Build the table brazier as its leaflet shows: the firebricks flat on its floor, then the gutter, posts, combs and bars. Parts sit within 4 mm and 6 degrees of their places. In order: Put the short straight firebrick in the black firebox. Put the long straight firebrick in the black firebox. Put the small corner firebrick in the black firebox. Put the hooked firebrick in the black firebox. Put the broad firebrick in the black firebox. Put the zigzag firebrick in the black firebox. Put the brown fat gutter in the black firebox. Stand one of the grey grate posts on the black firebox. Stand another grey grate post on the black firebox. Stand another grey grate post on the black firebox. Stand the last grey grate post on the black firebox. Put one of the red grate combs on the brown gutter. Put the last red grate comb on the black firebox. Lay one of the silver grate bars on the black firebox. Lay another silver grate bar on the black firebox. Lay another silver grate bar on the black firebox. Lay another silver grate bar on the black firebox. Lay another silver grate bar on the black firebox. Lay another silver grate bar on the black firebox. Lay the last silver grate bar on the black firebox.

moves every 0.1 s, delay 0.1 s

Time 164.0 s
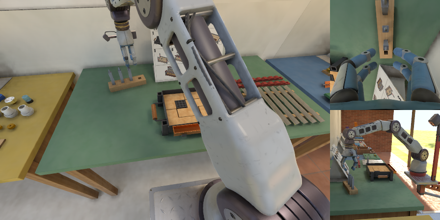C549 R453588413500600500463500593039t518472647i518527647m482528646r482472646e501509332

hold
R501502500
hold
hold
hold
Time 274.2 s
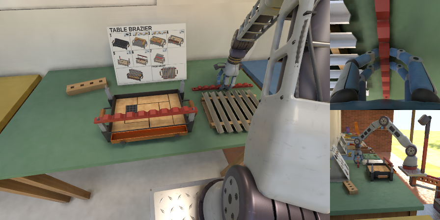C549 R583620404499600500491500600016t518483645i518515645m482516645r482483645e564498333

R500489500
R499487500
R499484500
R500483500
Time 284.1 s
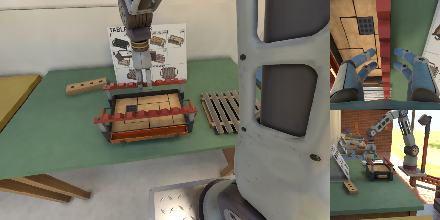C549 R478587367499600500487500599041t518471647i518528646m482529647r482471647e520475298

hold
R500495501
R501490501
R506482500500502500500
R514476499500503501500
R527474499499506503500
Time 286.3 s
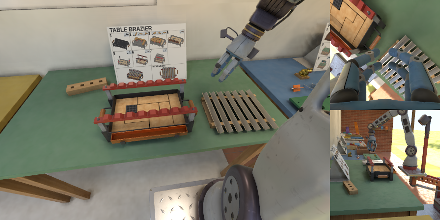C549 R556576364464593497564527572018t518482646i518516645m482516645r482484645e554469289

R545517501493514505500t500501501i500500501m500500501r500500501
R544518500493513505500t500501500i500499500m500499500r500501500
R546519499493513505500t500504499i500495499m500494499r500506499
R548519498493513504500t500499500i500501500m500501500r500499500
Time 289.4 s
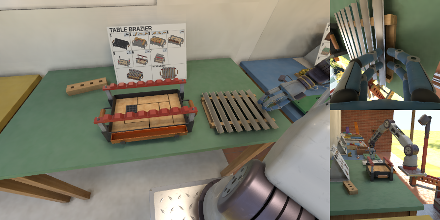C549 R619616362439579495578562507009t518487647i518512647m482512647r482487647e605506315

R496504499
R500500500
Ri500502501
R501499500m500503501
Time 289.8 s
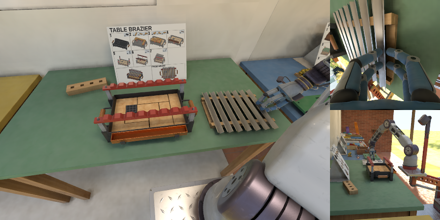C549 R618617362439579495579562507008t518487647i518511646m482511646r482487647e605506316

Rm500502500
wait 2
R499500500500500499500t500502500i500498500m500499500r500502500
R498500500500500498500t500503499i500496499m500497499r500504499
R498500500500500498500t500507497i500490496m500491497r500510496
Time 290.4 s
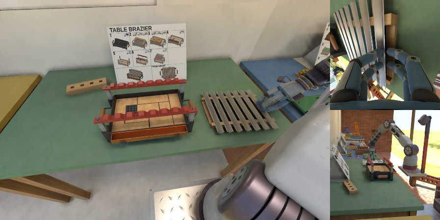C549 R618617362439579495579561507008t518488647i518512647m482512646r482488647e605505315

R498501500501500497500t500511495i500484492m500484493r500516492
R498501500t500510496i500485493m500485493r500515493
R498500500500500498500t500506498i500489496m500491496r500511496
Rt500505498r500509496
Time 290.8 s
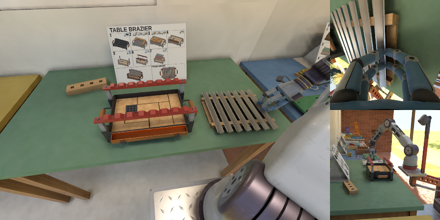C549 R618617362442581496581558508000t518494644i518507645m482507644r482494644e604504315

Rt500504498i500491496m500492497r500508497
Rt500503498i500492496m500493497r500506497
Rt500502499i500494497m500495498r500505498
Rt500501500i500495498r500504499
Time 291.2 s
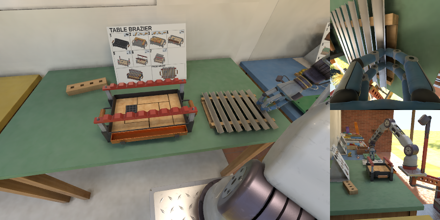C549 R618617362443582496581558507000t518493645i518507645m482507645r482494645e603503315

Rt500502499i500493497m500494498r500505498
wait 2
Rt500501500i500497499m500497499r500503499
Rt500500501i500500501m500500499r500500501
Rt500499500i500501500m500501500r500499500
R498501500500500501500r500499500
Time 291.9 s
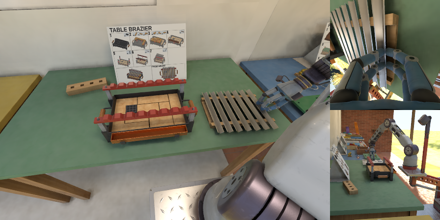C549 R618617362443582495581558507000t518492645i518509646m482509645r482493645e603503315

R497501500
R498501500500500501500
R498500500
hold
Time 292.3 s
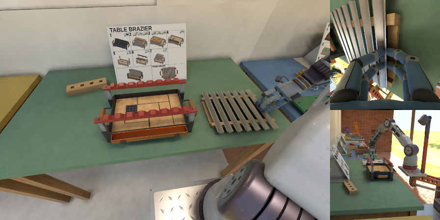C549 R617617362442581495581559507001t518492645i518509646m482509645r482492645e603503315

hold
R500500500
Rm500499499
Ri500498499
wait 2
Rt500499502i500502501m500503502r500500502
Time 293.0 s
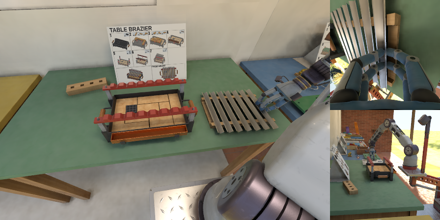C549 R617617362442581495581559507001t518492645i518509645m482509645r482492645e603503315

Rt500501502i500503501m500504502r500502502
hold
Rt500503501r500503501
Rt500501499i500496498m500495498r500504498
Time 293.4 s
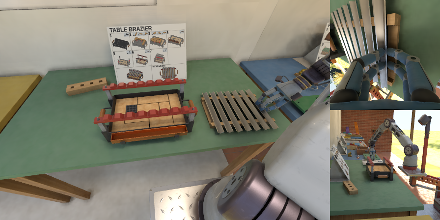C549 R617617362442581495581559507002t518493646i518511646m482512646r482494646e603503315

Rt500506496i500488495m500488495r500510494
Rt500510494i500481491m500481491r500516490
Ri500482492r500517491
hold
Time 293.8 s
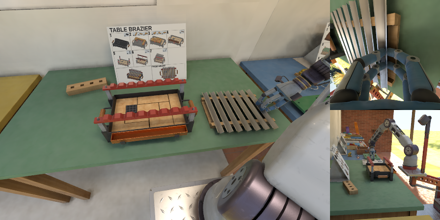C549 R617617362442581495581559507000t518496645i518509645m482509645r482496645e603503315

hold
R500498500
R500497500
R500494500
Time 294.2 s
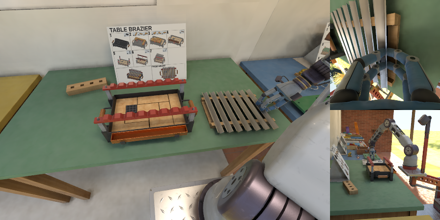C549 R617617362441581495581559507000t518496645i518509645m482509645r482496645e603503315

R501492499
R501491499
R501491500
R500491500
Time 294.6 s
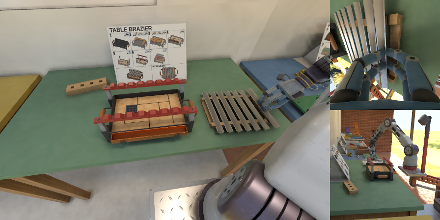C549 R617614361442581495581559507000t518496645i518508645m482509645r482496645e602502314

R501492500
R501494500
R501496501
hold
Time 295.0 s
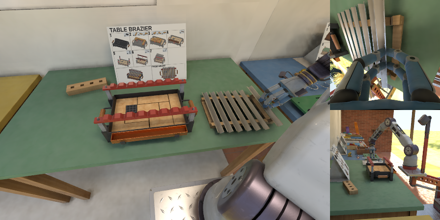C549 R617611361442581495581559507000t518496645i518508645m482509645r482496645e601500313

hold
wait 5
R499498499
R499495499
R498492499
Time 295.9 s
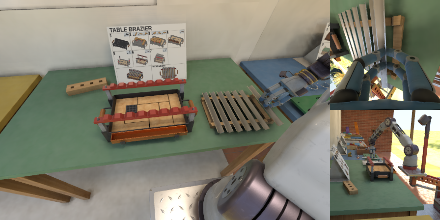C549 R617610361442581495581559507000t518496645i518508645m482509645r482496645e601500313

R498490500
R496486500
R495482501
R492479501
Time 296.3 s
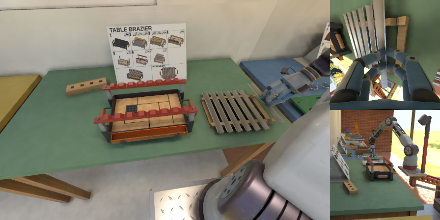C549 R616605361442581495581559507000t518496645i518508645m482509645r482496645e599498312

R488479501500500501500
R483479499
R479481499499500502500
R475482498
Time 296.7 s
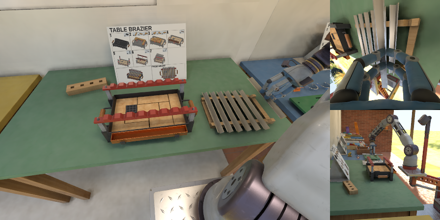C549 R610597361441581495580559507000t518496645i518508645m482509645r482496645e594492309

R473484498500499502500
R472485496500499502500
R472486496
R471485496499500502500
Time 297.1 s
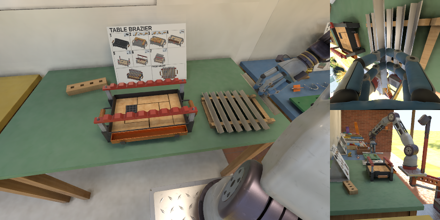C549 R598590360439579494579561508000t518496645i518508645m482509645r482496645e587486306

R470485497
R471486498500499502500
R471486498500499502500
R471489498499500502500
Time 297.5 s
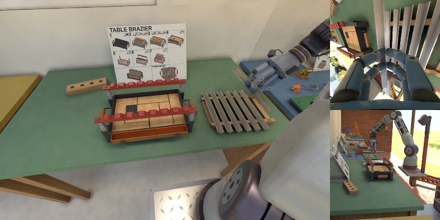C549 R586584359437578494577563508000t518496645i518508645m482509645r482496645e579481302

R470489496500500502500
R469490496500500502500
R469490497500499502500
R469492498
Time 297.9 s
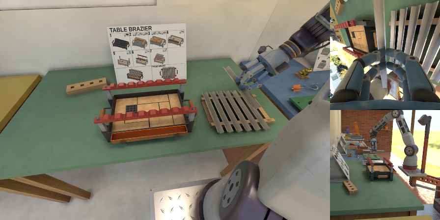C549 R573580357436576493576565508000t518496645i518508645m482509645r482496645e572476298

R469493497500500501500
R468495496499500501500
R468496496
R468498496500500501500
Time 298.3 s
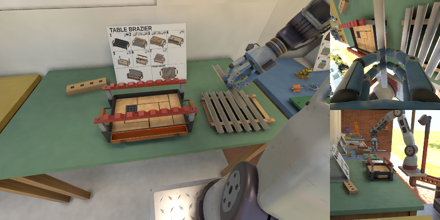C549 R559577356435575492575566508000t518496645i518508645m482509645r482496645e565473295

R468499496
R468501496500500501500
R469501496500500501500
R468501495
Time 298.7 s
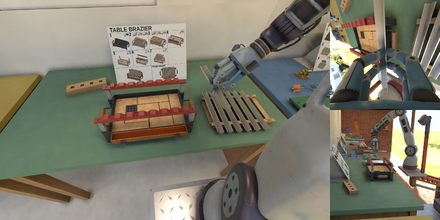C549 R545577354434575492574566508000t518496645i518508645m482509645r482496645e559471292

R468500495500500501500
R468499496
R468498497500500501500
R468498497500500501500
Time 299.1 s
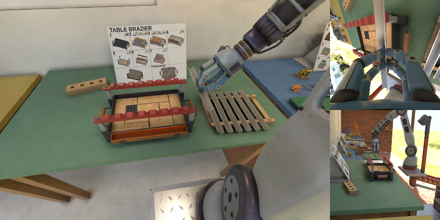C549 R532577353434574492574567508000t518496645i518508645m482509645r482496645e554469289

R468500497
R468501496500500501500
R468500496
R468500497500500501500
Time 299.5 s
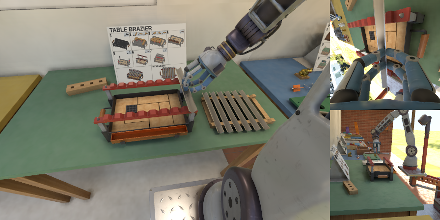C549 R518577351433574492573568508000t518496645i518508645m482509645r482496645e549468287

R469500498
R469499497500500501500
R469499496
R468500495500500501500
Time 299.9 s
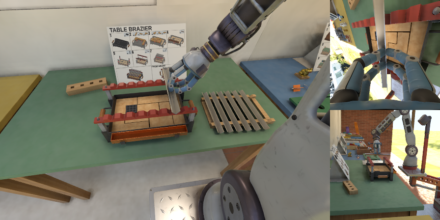C549 R504577350432573492573568508000t518496645i518508645m482509645r482496645e545468285

R468500495
R469500495500500501500
R469500496
R468500496500500501500
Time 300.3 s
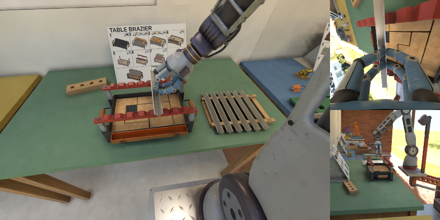C549 R491577348432573491572569508000t518496645i518508645m482509645r482496645e542468284

R467499495
R467499495500500501500
R468500496
R468503496
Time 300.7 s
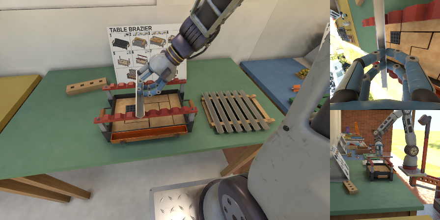C549 R477577346431572491572569508000t518496645i518508645m482509645r482496645e538468284

R468504496500500501500
R470504496
R473503497
R476504497
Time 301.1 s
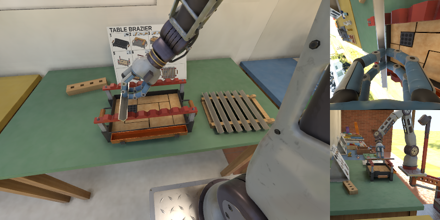C549 R464579344431572491571570508000t518496645i518508645m482509645r482496645e533469286

R480505497
R484504498
R488503498
R491502498
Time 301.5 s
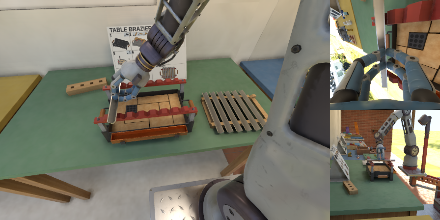C549 R456581343431572491571570508000t518496645i518508645m482509645r482496645e529470288

R495501500
hold
hold
hold
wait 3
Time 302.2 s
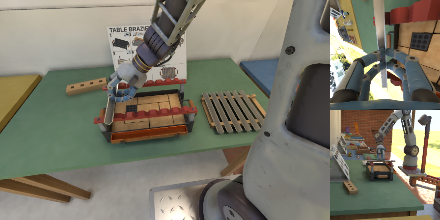C549 R454582343431572491571570508000t518496645i518508645m482509645r482496645e528470289

hold
R500501500
R500503499
R500505499
R499506500500500501500
R499506501
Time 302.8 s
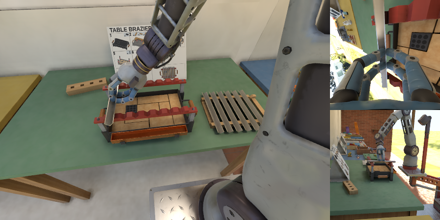C549 R454583343431572491571570508000t518496645i518508645m482509645r482496645e528470289

R500506501
R501505500
R501503500
hold
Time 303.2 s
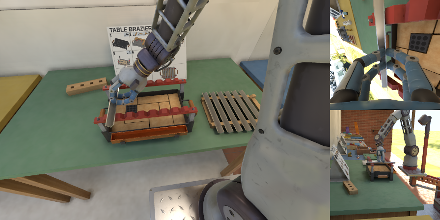C549 R454585343430571491571570508000t518496645i518508645m482509645r482496645e527471292

hold
R500501500t500505497i500491496m500491496r500509495
Rt500501500i500499500m500499500r500501500
Rt500499500i500501500m500501500r500499500
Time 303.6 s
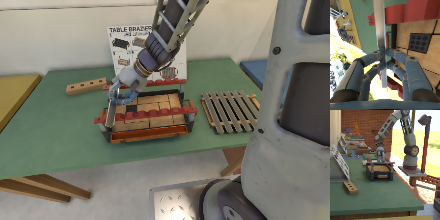C549 R454586343430571491571570508000t518495645i518508645m482509645r482496645e527471292

hold
Ri500501500m500501500
Rt500499500i500501500m500501500r500500499
Rt500497500i500503500m500503500r500498500
R500500500r500497500
Ri500501500m500501500
Rt500498500r500496500
Rt500497501i500500501m500500501r500496501
Rt500497501r500496501
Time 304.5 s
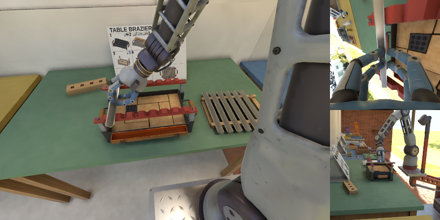C549 R454586343430571491571570508006t518490645i518512645m482513645r482490646e527471292

Ri500501501
hold
Rt500499500
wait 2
R503497500
R507494500
